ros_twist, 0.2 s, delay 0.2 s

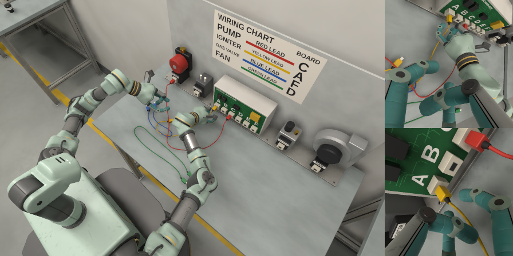R 703 128 921, 84 3 -54, -54 -6 -84, 36, tips 0 28 102, 22 12 146, -22 12 146. L 525 232 1069, 57 -48 -67, 51 -43 75, 35, tips 0 -29 102, 21 -12 147, -21 -12 147. Base. Camera 163 -315 1896, 35 39 -85, 71 -71 -3

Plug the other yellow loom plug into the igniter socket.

right_twist: {linear: {x: -0.172, y: -0.168, z: 0.100}, angular: {x: 0.01, y: 0.11, z: 0.14}}
right_gripper: {position: 0.036}
right_thumb: {thumb_x: 0.000, thumb_y: 0.000, thumb_z: 0.000}
right_index: {index_x: 0.000, index_y: 0.000, index_z: 0.000}
right_middle: {middle_x: 0.000, middle_y: 0.000, middle_z: 0.000}
left_twist: {linear: {x: 0.000, y: 0.000, z: 0.000}, angular: {x: 0.00, y: 0.00, z: 0.00}}
left_gripper: {position: 0.035}
left_thumb: {thumb_x: 0.000, thumb_y: 0.000, thumb_z: 0.000}
left_index: {index_x: 0.000, index_y: 0.000, index_z: 0.000}
left_middle: {middle_x: 0.000, middle_y: 0.000, middle_z: 0.000}
cmd_vel: {linear: {x: 0.000, y: 0.000}, angular: {z: 0.00}}
